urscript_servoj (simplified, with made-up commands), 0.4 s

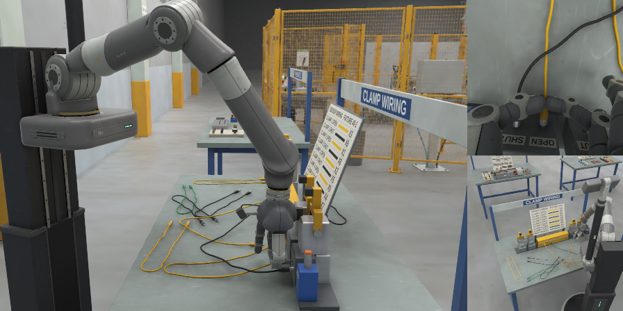R joints 11 66 20 88 -45 41 -98, 640 32 892, -3 -1 -100, -43 90 0, 0, tips 0 -11 158, 30 96 176, 0 10 160, -30 95 176. Torso joints 969. Base. Camera 934 -948 1409, -37 90 -22, 92 38 0
servoj([0.1943, 1.1466, 0.3515, 1.5298, -0.7926, 0.7072, -1.7094])
rq_move(255)
set_thumb([0.000, -0.011, 0.158])
set_index([0.030, 0.096, 0.176])
set_middle([0.000, 0.010, 0.160])
set_ring([-0.030, 0.095, 0.176])
set_torso([0.969])
set_base([0.000, 0.000, 0.0000])

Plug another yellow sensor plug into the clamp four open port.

servoj([0.2111, 1.1116, 0.3562, 1.5934, -0.7925, 0.6079, -1.6686])
rq_move(254)
set_thumb([0.000, 0.001, 0.149])
set_middle([0.000, -0.010, 0.147])
set_base([0.000, 0.000, -0.0001])
